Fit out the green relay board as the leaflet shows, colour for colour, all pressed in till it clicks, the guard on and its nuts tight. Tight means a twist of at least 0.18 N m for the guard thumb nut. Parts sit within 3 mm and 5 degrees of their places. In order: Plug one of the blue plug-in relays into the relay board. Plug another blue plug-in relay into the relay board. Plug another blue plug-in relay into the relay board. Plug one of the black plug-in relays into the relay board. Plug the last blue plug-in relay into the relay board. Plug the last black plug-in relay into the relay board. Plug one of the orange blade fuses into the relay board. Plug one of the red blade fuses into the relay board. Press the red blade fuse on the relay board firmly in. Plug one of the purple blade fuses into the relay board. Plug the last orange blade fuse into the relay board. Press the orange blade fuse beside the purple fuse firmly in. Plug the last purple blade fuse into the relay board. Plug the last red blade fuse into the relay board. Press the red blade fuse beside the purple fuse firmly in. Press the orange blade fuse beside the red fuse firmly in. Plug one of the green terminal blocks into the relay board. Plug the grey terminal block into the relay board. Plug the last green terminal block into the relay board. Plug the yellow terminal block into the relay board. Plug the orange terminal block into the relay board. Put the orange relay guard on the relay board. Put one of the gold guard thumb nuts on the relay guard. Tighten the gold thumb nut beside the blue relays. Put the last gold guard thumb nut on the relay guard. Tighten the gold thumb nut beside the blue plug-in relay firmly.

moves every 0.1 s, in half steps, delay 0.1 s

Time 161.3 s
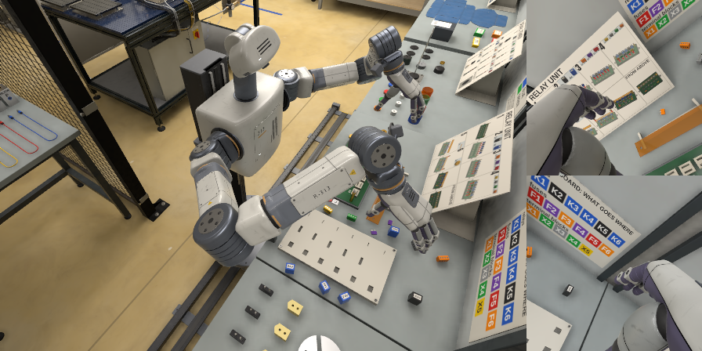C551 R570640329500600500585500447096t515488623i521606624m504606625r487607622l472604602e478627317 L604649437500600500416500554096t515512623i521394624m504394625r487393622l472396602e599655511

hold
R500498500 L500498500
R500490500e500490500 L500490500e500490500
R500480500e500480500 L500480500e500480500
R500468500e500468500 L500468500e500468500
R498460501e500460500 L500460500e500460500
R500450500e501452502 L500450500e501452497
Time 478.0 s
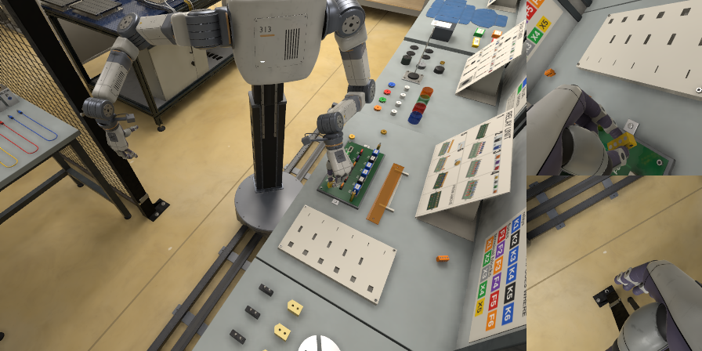C551 R364702462513571569488570430096t515488623i521606624m504606625r487607622l472604602e381617516 L560710413499600499456501590002t515466624i516442625m507455563r490457556l478458551e595676505

L507502542501436497500
L507502537502444499500
L507506528502456499500
L504514519502472499500e472502504
L502518508502484499500
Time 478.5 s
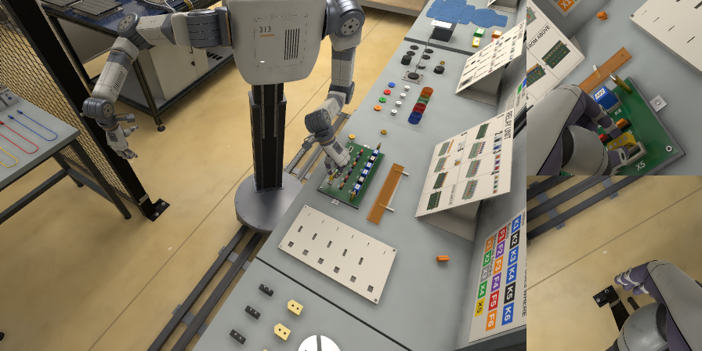C551 R364702462513571569488570430096t515488623i521606624m504606625r487607622l472604602e381617516 L562710423500600499418501557002t515466624i516442625m507455563r490457556l478458551e577680511

L499516503
L500512500
hold
hold
hold
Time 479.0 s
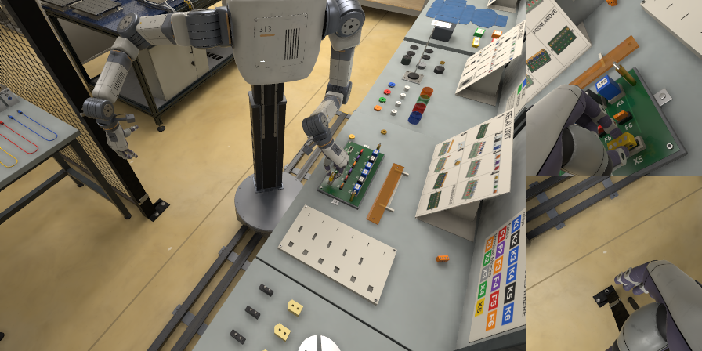C551 R364702462513571569488570430096t515488623i521606624m504606625r487607622l472604602e381617516 L562713424501600500414501551002t515466624i516442625m507455563r490457556l478458551e576680511

L499504498
L501508497
L499510498
L500508500
L500508500
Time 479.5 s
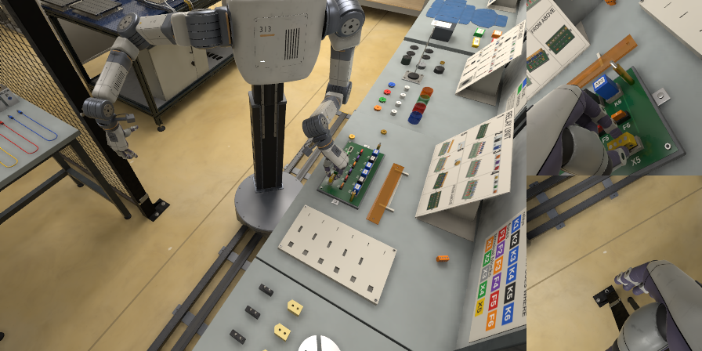C551 R364702461513571569488570430096t515488623i521606624m504606625r487607622l472604602e381617516 L562715424501600500414501551002t515466624i516442625m507455563r490457556l478458551e576680511

L500506500
L500504500
hold
Lt503487496
hold
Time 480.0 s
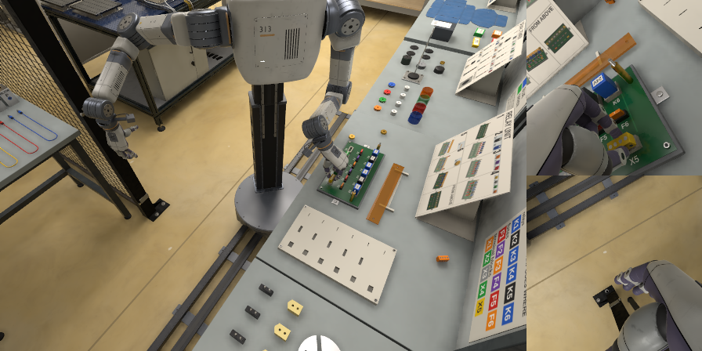C551 R364702462513571569488570430096t515488623i521606624m504606625r487607622l472604602e381617516 L562716424501600500414501551002t515466624i516442625m507455563r490457556l478458551e576680511

hold
L500504500t503483494i503517493
L500508500t503482494i503518493
L500512500t503481493i503519492
L500512500
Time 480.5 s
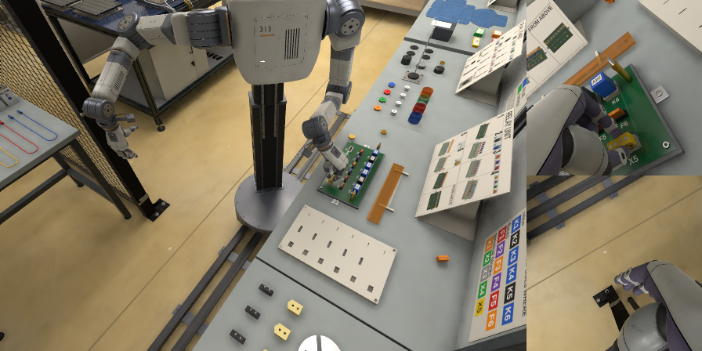C551 R364702462513571569488570430096t515488623i521606624m504606625r487607622l472604602e381617516 L562716424501600500414501551002t516466624i516442625m507455563r490457556l478458551e576680512

hold
hold
L500506500
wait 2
Lt502490497i502509497
Lt499500500i500501500
Lt500502500i500498500
Lt500504500i499496500
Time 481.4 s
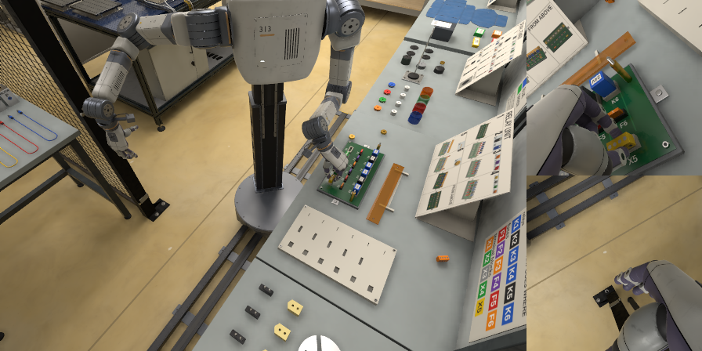C551 R364702462513571569488570430096t515488623i521606624m504606625r487607622l472604602e381617516 L562717424501600499414501551004t515467624i516441625m507455563r490457556l478458551e576680512

L500502500t500505500i499494500m500500502r500501502l500501501
Lt500505500i499494500m500499504r501503503l501503503
Lt500502500m500500505r500502506l500502505
Lm500502507r500501504
L500496500l500500502
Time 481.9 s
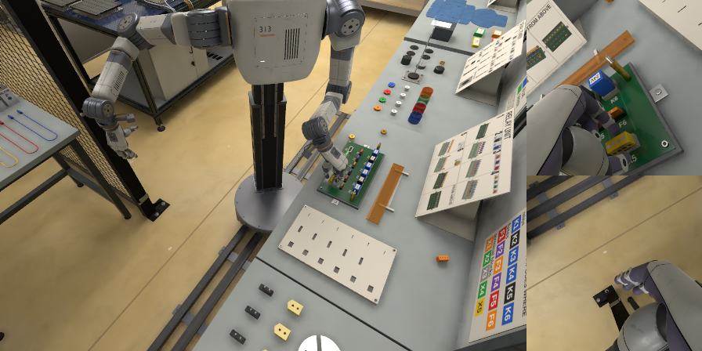C551 R364702462513571569488570430096t515488623i521606624m504606625r487607622l472604602e381617516 L562717424501600500414501551013t515472624i515434625m507455568r490460561l478461555e576680512

L502488499r500500502l501500502
L507470492500502500500m499500502r500500502
L517448481502506499500m499500502r500500502
L536438462503514496500r500500502l500500502e532502455
L555448439506522494500r500500502e552500437
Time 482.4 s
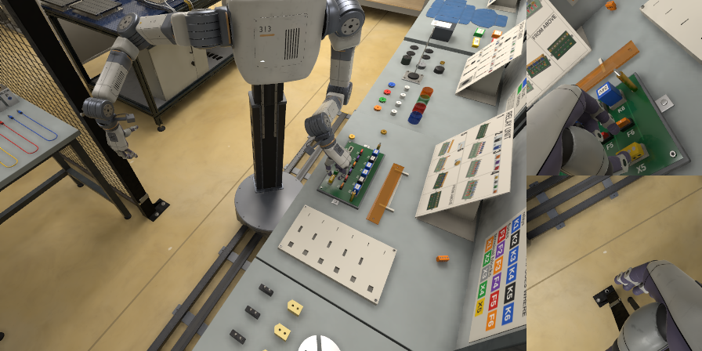C551 R364702462513571569488570430096t515488623i521606624m504606625r487607622l472604602e381617516 L564710421501600500415501553012t515472624i515434625m506457573r490460564l479461557e576680510

L576466419508528493500m500499501r500500502l500500502
L586482408510532494500
L592494403510534492500
L591498404507534492500
L591500404507536492500e571468438
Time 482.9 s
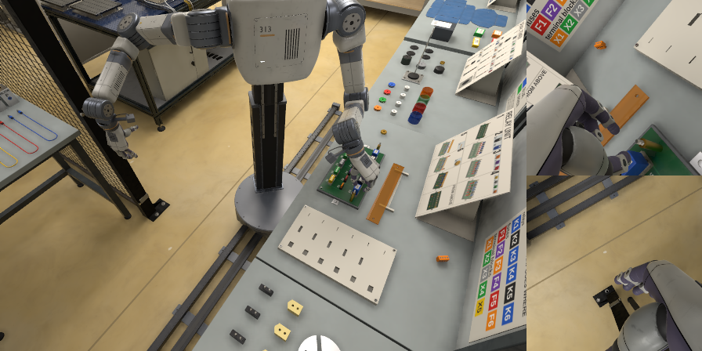C551 R364702461513571569488570430096t515488623i521606624m504606625r487607622l472604602e381617516 L584704401508599507431500573012t515472624i515433625m506456574r490460566l479461560e590678493

L590502406507536492500e566464438
L592502405506534490500e560460439
L591502404506534490500
L591502404503536489500
L590502406503536489500
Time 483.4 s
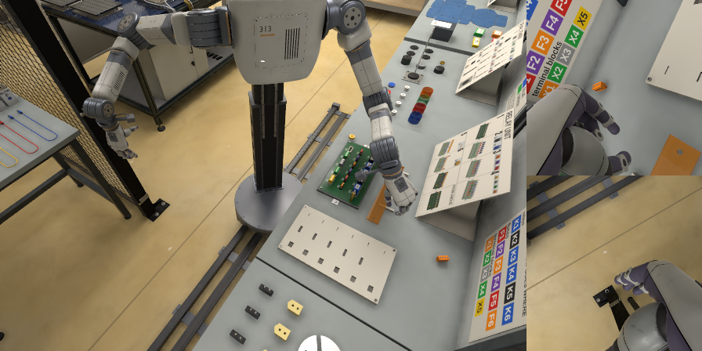C551 R364702462513571569488570430096t515488623i521606624m504606625r487607622l472604602e381617516 L606704378518598509456499590012t515472624i515433625m506456574r490460566l479461560e605669477

L591502408503536489500
L590502406503534489500
L588510407500534488500
L586524411500534488500
L574540427499528489500
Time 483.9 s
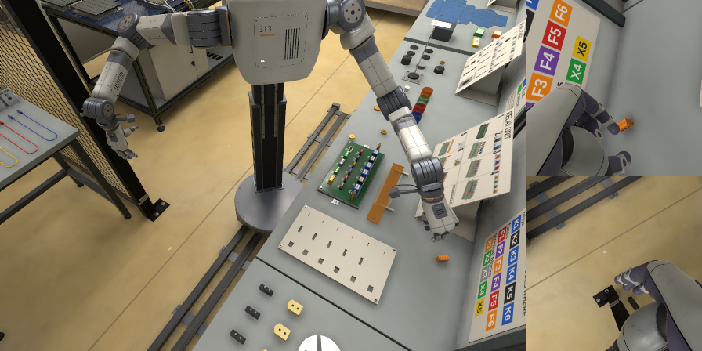C551 R364702462513571569488570430096t515488623i521606624m504606625r487607622l472604602e381617516 L629705355529596505484499599012t515472624i515433625m506456574r490460566l479461560e612658460

L554552445498520492500
L532552466499514494500
L515540485
L503524496
hold
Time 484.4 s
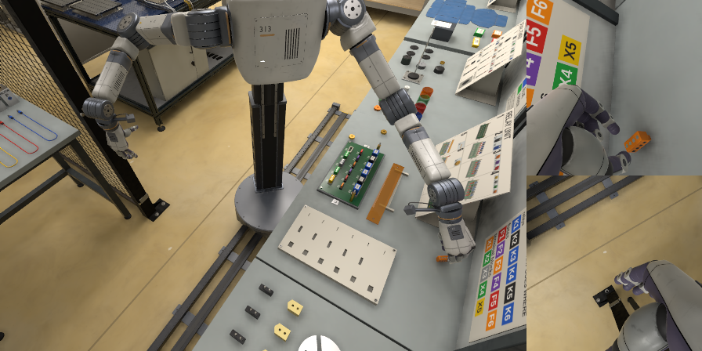C551 R364702461513571569488570430096t515488623i521606624m504606625r487607622l472604602e381617516 L639715344534594501497500600012t515472624i515434625m506456574r490460566l479461560e609652447

L498504501
hold
hold
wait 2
L499502498t500503500i500498500
L499506498500502500500
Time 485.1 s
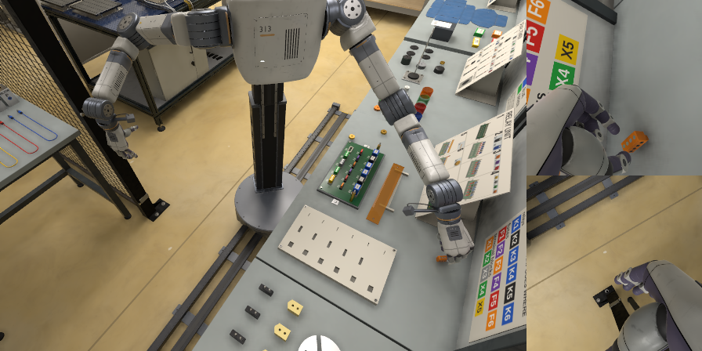C551 R364702461513571569488570430096t515488623i521606624m504606625r487607622l472604602e381617516 L639715344534594501497500600012t515472624i515434625m506456574r490460566l479461560e609652447

L498512497
L499520498
L499524498
L500524500
L500516500
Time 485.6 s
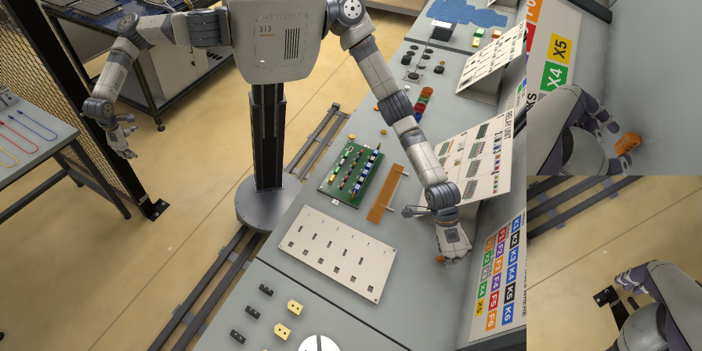C551 R364702462513571569488570430096t515488623i521606624m504606625r487607622l472604602e381617516 L639719344534594501498500600016t515475624i515432625m506456574r490460566l479461560e607652445

L500510500
hold
hold
hold
Lt500496500i500505500
hold
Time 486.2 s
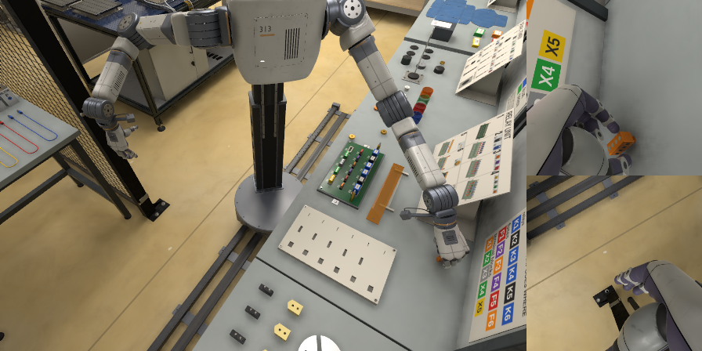C551 R364702462513571569488570430096t515488623i521606624m504606625r487607622l472604602e381617516 L639721344534594501498500600016t515475624i515432625m506456574r490460566l479461560e606652444

Lt500496500i500505500
Lt500497500i500505500
Lt500497500i500505500
Lt500497500i500505500
Lt500497500i501505500
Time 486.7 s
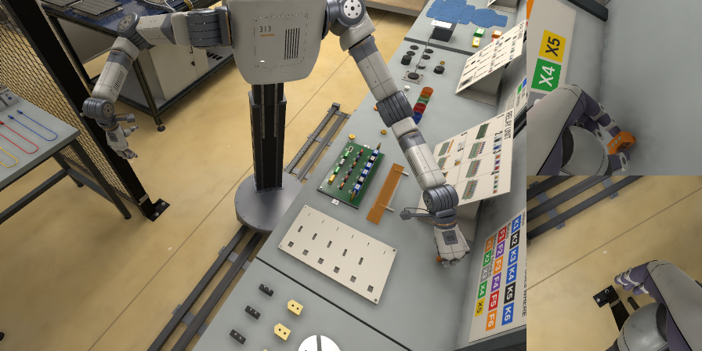C551 R364702462513571569488570430096t515488623i521606624m504606625r487607622l472604602e381617516 L639721344534594501498500600007t515469624i515439626m506456574r490460566l479461560e606652444

Lt500497500
L500496500i501504498
L500492500t501492498i501509497m500500497r500500498l500500498
L500480500t502487496i502514495r500500497l501500497
L500466500t502486495i502513495m500500497r500500497
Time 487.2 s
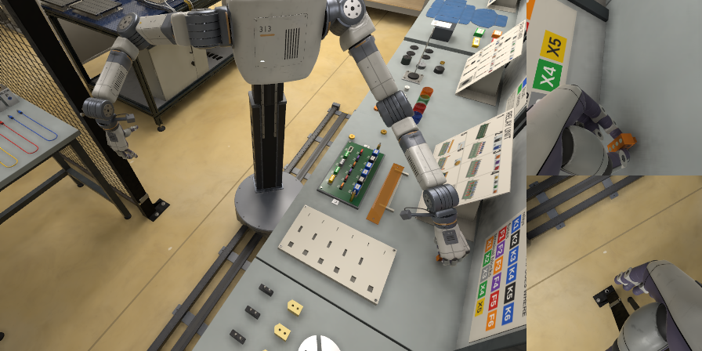C551 R364702461513571569488570430096t515488623i521606624m504606625r487607622l472604602e381617516 L639721344534594501498500600004t515468624i516443625m506456574r490460566l478461559e606652444

L502464499t502485495i503514495m500500497r500500497l501499497
L503472501m500500497r500500497
L500484500501500502500i502514495m500500497r500500497l500500498
Lm500500497r500500497l500500498
hold
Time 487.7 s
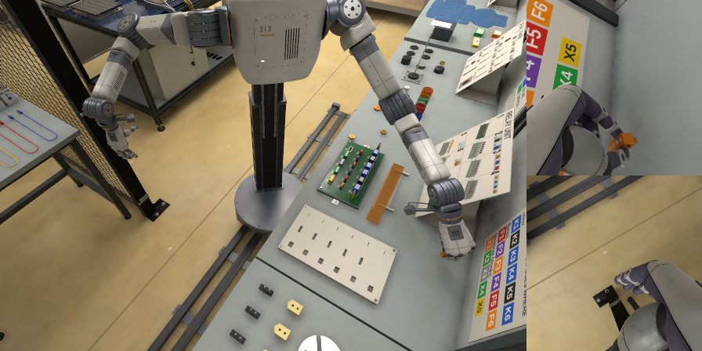C551 R364702462513571569488570430096t515488623i521606624m504606625r487607622l472604602e381617516 L639714344534594501498500600002t515467624i517443626m506456568r490460561l479460555e609652446

Lt502486496m500500497r500499497l500499498
hold
Lm500500497l500499498
L497492506
L494482515500498500500m500499498r500499499l500499499
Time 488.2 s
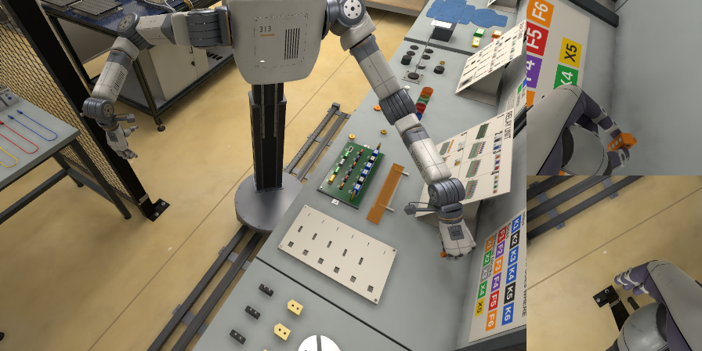C551 R364702462513571569488570430096t515488623i521606624m504606625r487607622l472604602e381617516 L639714344534594501498500600002t515467624i516443626m506456564r490459557l478459552e609651446

L485462536500492500500
L476446559500486500500
L465446586500478500500r499498499
L458456606500474500500
L452476616500472500500e522526597
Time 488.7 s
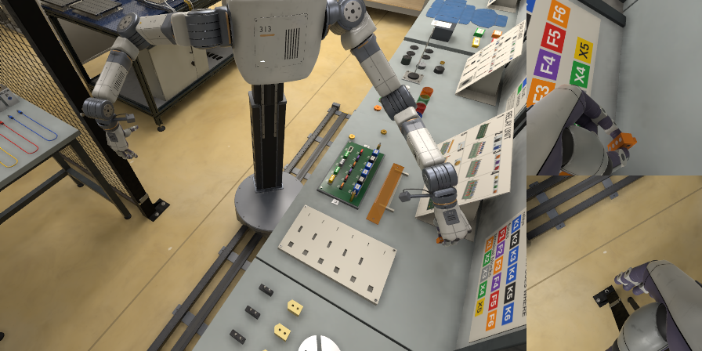C551 R364702461513571569488570430096t515488623i521606624m504606625r487607622l472604602e381617516 L635705355534594503489500599003t515467624i516443626m506455563r490458556l478458551e614656459

L452490616500472500500
L451500614501472502500
L451502614501472502500
L452502616501470502500
L453502618501470502500
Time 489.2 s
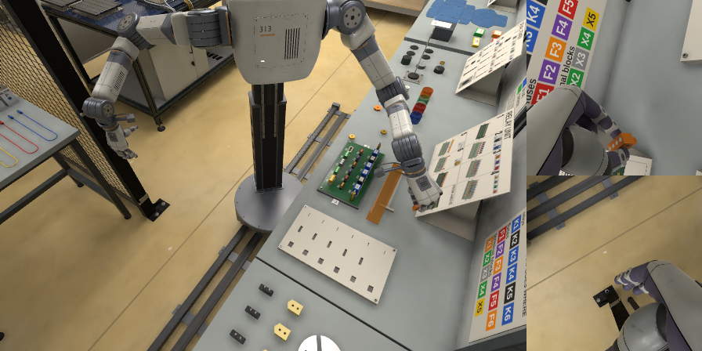C551 R364702462513571569488570430096t515488623i521606624m504606625r487607622l472604602e381617516 L623701383532594510467501594003t515467624i516443626m506455563r490457556l478458551e617662482

L453502618502470499500
L452502616502472499500
L451502617502472499500e482510574
L452502619501472502500e480506575
L452502619503470501500e476504575
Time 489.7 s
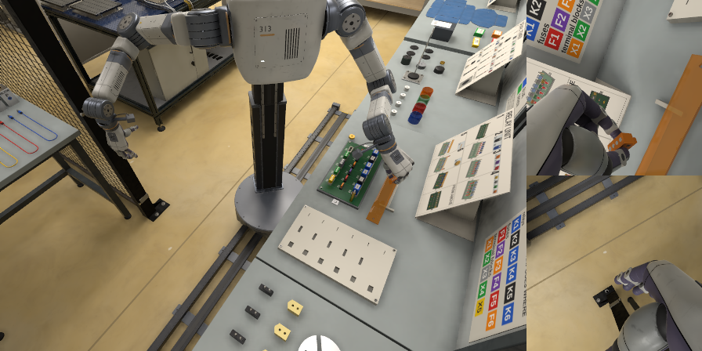C551 R364702462513571569488570430096t515488623i521606624m504606625r487607622l472604602e381617516 L611701412529594516445502584003t515467624i516443626m506455563r490457556l478458551e613666502

L452502619503470501500e468504575
L452502619502472499500e465500577
L450504620502472499500e463496582
L452512619500472500500e459490582
L452522616500472500500e440490593
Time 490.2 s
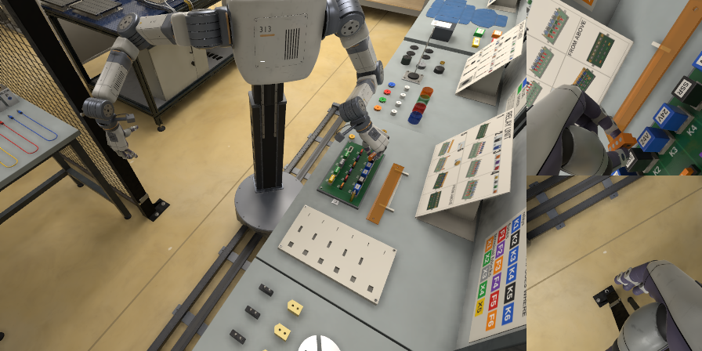C551 R364702461513571569488570430096t515488623i521606624m504606625r487607622l472604602e381617516 L599701441524595522427502568003t515467624i516443626m506455563r490457556l478458551e606666521

L457536604503474501500e425488592
L465544586503478501500e436484575
L477546557502486499500
L488542532500492500500
L495530512t503486496
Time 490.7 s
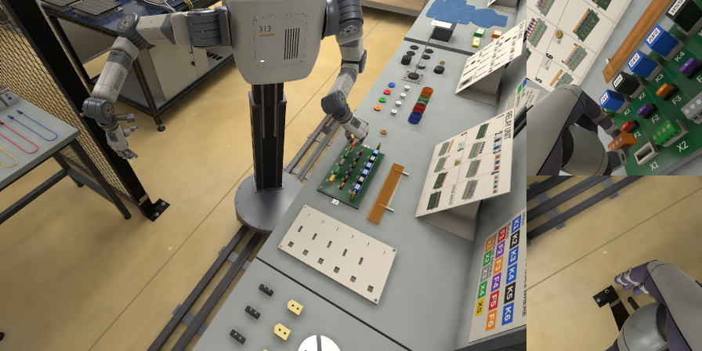C551 R364702462513571569488570430096t515488623i521606624m504606625r487607622l472604602e381617516 L589710464519595527415502553003t515467624i516443626m506455563r490457556l478458551e593662541

L499518503
hold
L500502500
hold
hold
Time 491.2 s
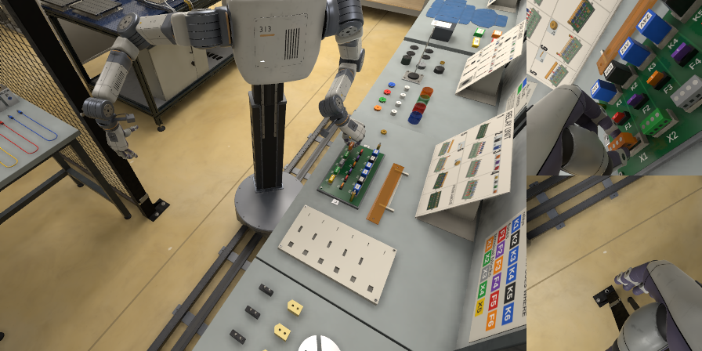C551 R364702462513571569488570430096t515488623i521606624m504606625r487607622l472604602e381617516 L588714466518595527414502552003t516467624i516443626m506455563r490457556l478458551e592661542

L502504499504502500500
L501508497507504501500
L501510497
L499510498
L500508500
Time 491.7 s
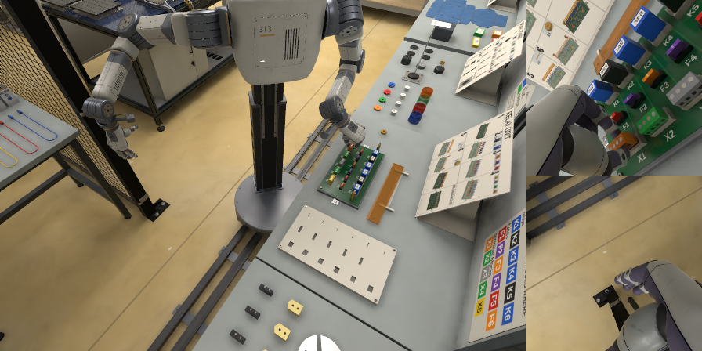C551 R364702461513571569488570430096t515488623i521606624m504606625r487607622l472604602e381617516 L589715465518594530415500553003t516467624i516443626m506455563r490457556l478458551e592662541

L500506500
L500504500
hold
hold
hold
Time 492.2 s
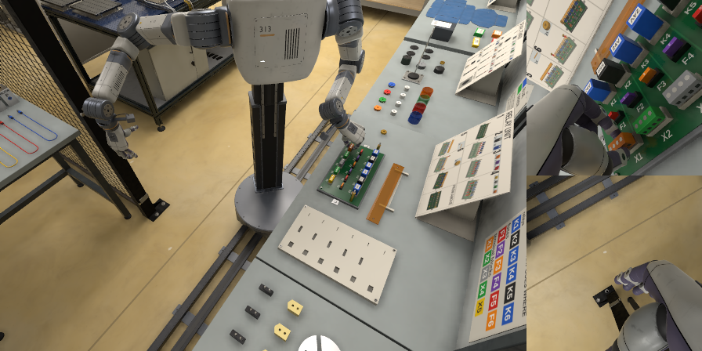C551 R364702462513571569488570430096t515488623i521606624m504606625r487607622l472604602e381617516 L589717465518594530415500553003t516467624i516443626m506455563r490457556l478458551e592662541

L500504500t503482494i503518493
L500508500t502481493i503519492
L500510500t503480493
L500512500
hold
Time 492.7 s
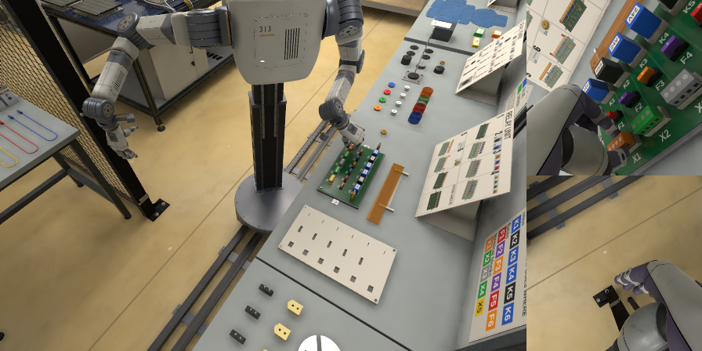C551 R364702462513571569488570430096t515488623i521606624m504606625r487607622l472604602e381617516 L589718465518594529415500553002t515467624i516444626m506455563r490457556l478458551e591662541

hold
hold
L500506500
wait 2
Lt503485495i503515494
Lt501495499i501505499
Lt500501500i500499500
Lt500503500i499497500
Lt500505500i499495500
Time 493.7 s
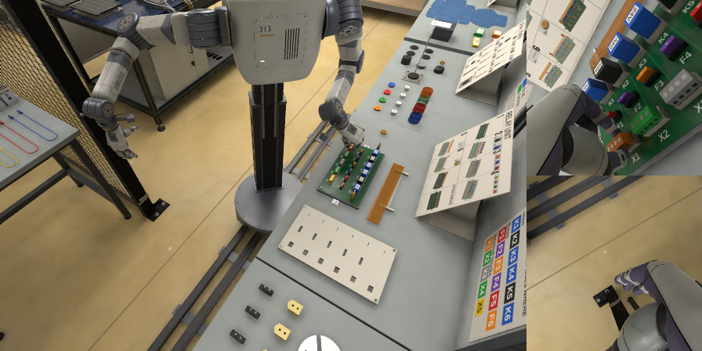C551 R364702462513571569488570430096t515488623i521606624m504606625r487607622l472604602e381617516 L588718465518594529415500553005t515468624i516442626m506455563r490457556l478458551e591663541

Lt500507500i499491499m500502504r500502504l500502504
Lt500504500i499493499m500501504l500501503
Lt501500500i500497500m500501507r500502506l501502505
L500498500m500500504l501500503
L502492499t500498500r500500504l500500503
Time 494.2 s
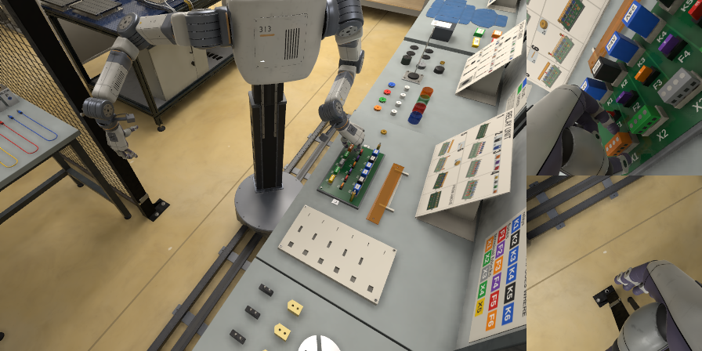C551 R364702462513571569488570430096t515488623i521606624m504606625r487607622l472604602e381617516 L588718465518594529415500553013t515473624i515433625m506456568r490459561l478460556e591663541

L503480496m500500502r500500502l500500502
L507458484498500501500m500500502r500500502
L515440466495500503500m500500502r500500502l501500501e518506479
L529438438490500506500m500500502l501500501e526514460
L542452415486502508500m500500502e526522444
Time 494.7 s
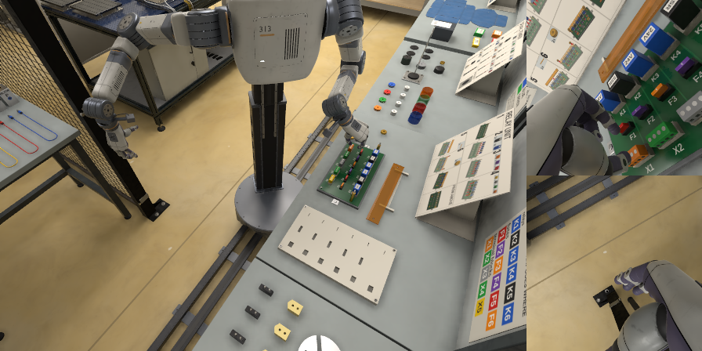C551 R364702462513571569488570430096t515488623i521606624m504606625r487607622l472604602e381617516 L590709461517595527415500553012t515472624i515434626m506457571r490459565l478460558e593663539

L550472397483502510500m500500502l500501501e524528436
L554488387481502511500m500500502e521526431
L556498382479502512500e519524428
L556502382479502512500e519520428
L553510386479502512500e517516431
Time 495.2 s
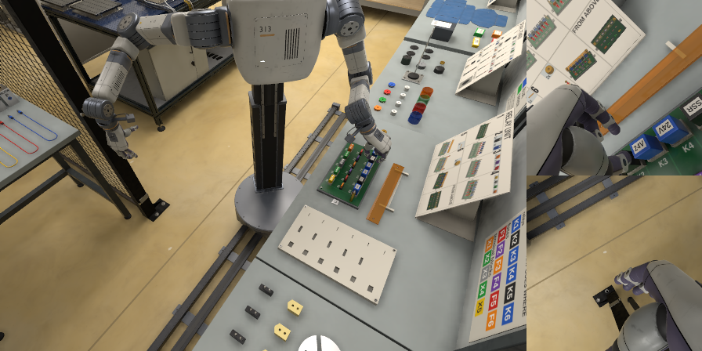C551 R364702462513571569488570430096t515488623i521606624m504606625r487607622l472604602e381617516 L603705434508599512416500554011t515472624i515434626m506457574r490459566l478461560e598669523

L551522394481500511500e511512437
L538538417484500509500
L525550442490500506500
L513544470492500502500
L505530488
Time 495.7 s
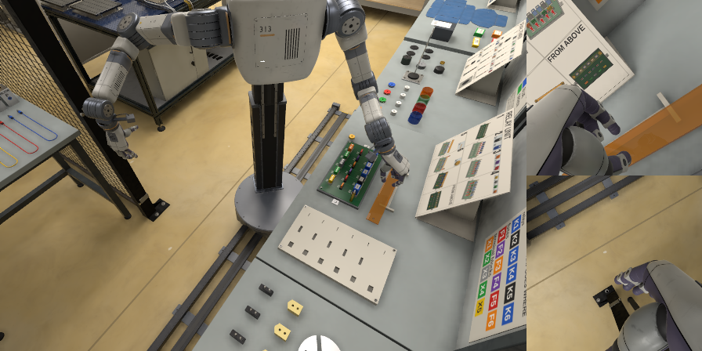C551 R364702461513571569488570430096t515488623i521606624m504606625r487607622l472604602e381617516 L612712412501600500416500555011t515472624i515434626m506457574r490459566l478461560e601672509

hold
L501506502
hold
hold
hold
Lt500501501i500498501m500500501
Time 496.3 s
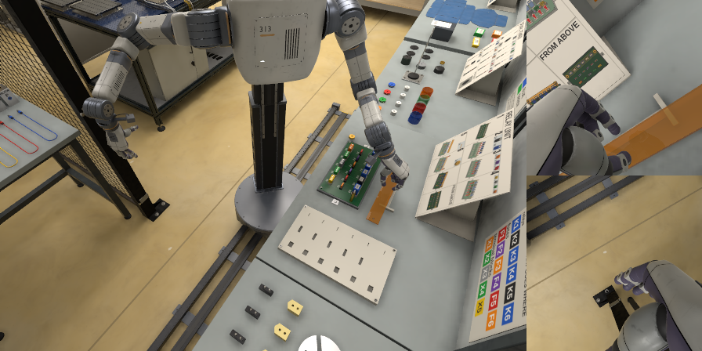C551 R364702461513571569488570430096t515488623i521606624m504606625r487607622l472604602e381617516 L613715412501600499416502555011t515472624i515434626m506457574r490459566l478461560e600673509

Lt500510502i500488502m499499510
Lt500523502i501476501m498485534
Lt500533499i504469499m497457547
Lt500530497i508474497m499443537
Li507485497m502458515
Lm503476501
